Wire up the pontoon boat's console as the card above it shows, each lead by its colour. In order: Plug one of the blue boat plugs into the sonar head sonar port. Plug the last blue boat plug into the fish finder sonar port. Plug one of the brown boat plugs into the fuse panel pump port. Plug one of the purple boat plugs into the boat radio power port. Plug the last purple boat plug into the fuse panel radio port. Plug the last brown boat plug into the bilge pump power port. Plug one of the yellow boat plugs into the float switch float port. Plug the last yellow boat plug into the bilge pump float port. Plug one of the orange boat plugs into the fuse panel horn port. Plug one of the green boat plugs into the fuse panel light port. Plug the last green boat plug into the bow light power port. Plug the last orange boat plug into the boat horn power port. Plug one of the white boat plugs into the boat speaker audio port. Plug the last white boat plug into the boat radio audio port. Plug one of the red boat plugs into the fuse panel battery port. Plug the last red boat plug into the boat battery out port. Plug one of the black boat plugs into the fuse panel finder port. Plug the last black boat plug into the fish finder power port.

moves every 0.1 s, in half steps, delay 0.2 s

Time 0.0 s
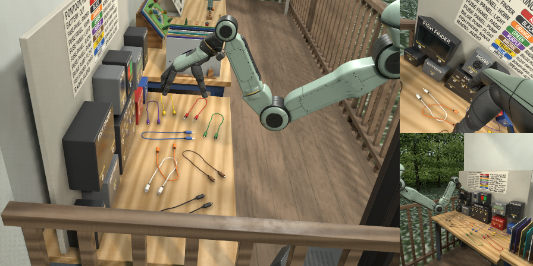C532 R494657560500600500400500507115t519487648i527625649m505626650r484626645e574669553

hold
Rm500498500
Ri497500500m500477498r500488501
Ri495500500m501448482r500451492
Ri493500499m502435455r502429465
Rm502452449r503439437
Rm502478463r503470444
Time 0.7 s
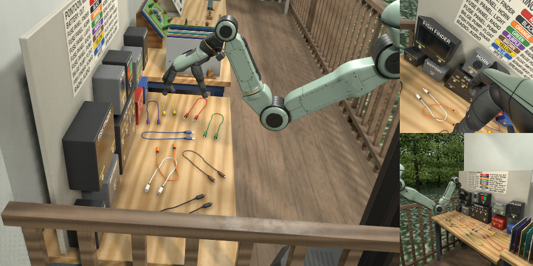C532 R494657560500600500400500507100t519487648i524625649m506587641r483594644e574669553

Rm501495485r501494468
Rm501498492
Ri499500500m500500494
R510520505496490501500t500503501i500497500
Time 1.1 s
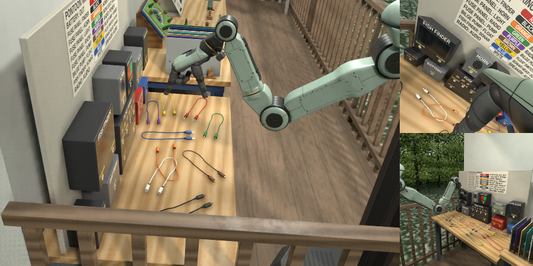C532 R494657560500600500400500507081t520487647i520621650m508553595r486548581e574669553

R528550514489476504500t500507501i500494500
R544578526482464504500t500510501i500491500
R555594533478454503500t500511501i500491500
R557598534475450502500t500511500i500490500
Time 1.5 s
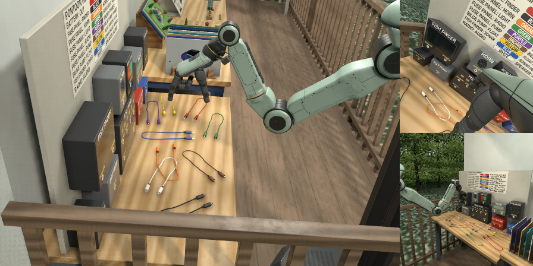C532 R498664562499600495400498494073t520492649i520615650m508553590r486548580e578673556

R556598530474450498500t500511500i500489498
R555596526475452495500t500510500i500489492
R552594525477452495500t500508497i501489486
R547586523481456493500t500509491i502491483
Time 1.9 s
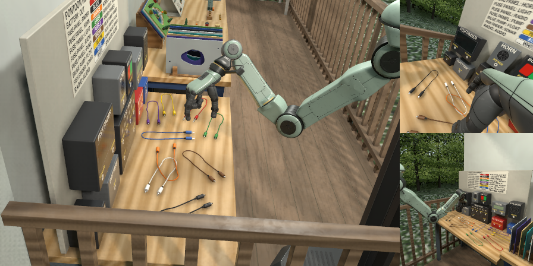C532 R511686568504597478409494458052t520506649i520602649m508553590r486548580e594684566

R538574519484464495500t501510485i502491488
R525548511490478495500t502510482i502491494
R509518503497492497500t502509488i502490499
R502502499t501509494i501495500
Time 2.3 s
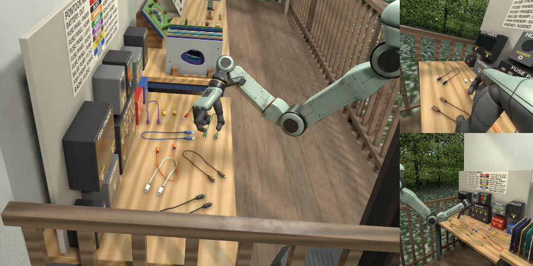C532 R521704572516593467426490434033t521518638i522588631m508553590r486548580e599685571

Rt500510499i500495500
Ri500496500
R500498500t500505500
R500492500t500501500e498492501
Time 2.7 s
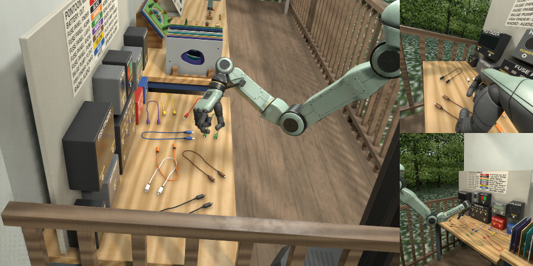C532 R522705572518593467427490432018t522530629i523580631m508553590r486548580e599685572

R500478500t500501500e498478501
R500464500t500502500e498464501
R500454500t500501499i500497499m500500499r500500499e498458501
R500448500t500502500i500500499m500499500e496456501
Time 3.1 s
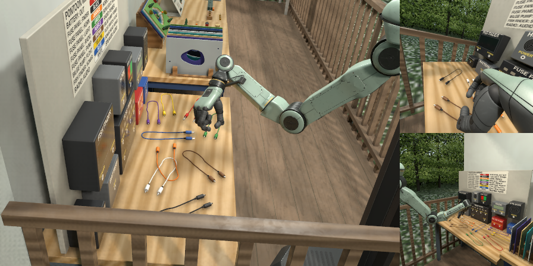C532 R522701572518593467427490433013t522533629i523578631m508553590r486548580e599683572

R500454500t500501500m500500501e498458501
R500460500t500501500i500501500m500500501e500460500
R500460500e500460500
R500462500e500460500
